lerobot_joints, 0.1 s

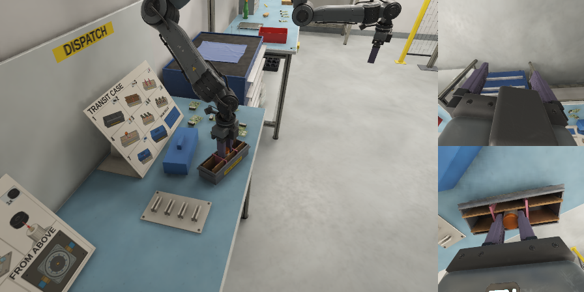R joints -47 29 20 99 -49 -43 52, 104 -460 70, 0 0 -100, 12 99 0, 31. L joints 7 3 13 93 9 -101 -21, 461 363 211, 0 0 -100, 0 -100 0, 94. Torso joints 733. Base. Camera 465 -1112 708, -39 66 -64, 86 51 -1
{"right_j1.pos": -47.3, "right_j2.pos": 28.8, "right_j3.pos": 19.7, "right_j4.pos": 98.6, "right_j5.pos": -49.0, "right_j6.pos": -42.5, "right_j7.pos": 52.0, "right_grip.pos": 33, "left_j1.pos": 7.2, "left_j2.pos": 3.3, "left_j3.pos": 12.5, "left_j4.pos": 92.8, "left_j5.pos": 8.8, "left_j6.pos": -100.7, "left_j7.pos": -21.4, "left_grip.pos": 100, "t1.pos": 732.7, "forward.pos": 0.0, "left.pos": 0.0, "turn_left.pos": 0.0}

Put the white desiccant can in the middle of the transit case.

{"right_j1.pos": -47.0, "right_j2.pos": 28.7, "right_j3.pos": 19.2, "right_j4.pos": 97.8, "right_j5.pos": -48.1, "right_j6.pos": -42.4, "right_j7.pos": 51.2, "right_grip.pos": 28, "left_j1.pos": 7.2, "left_j2.pos": 3.3, "left_j3.pos": 12.5, "left_j4.pos": 92.8, "left_j5.pos": 8.8, "left_j6.pos": -100.7, "left_j7.pos": -21.5, "left_grip.pos": 100, "t1.pos": 732.7, "forward.pos": 0.0, "left.pos": 0.0, "turn_left.pos": 0.0}
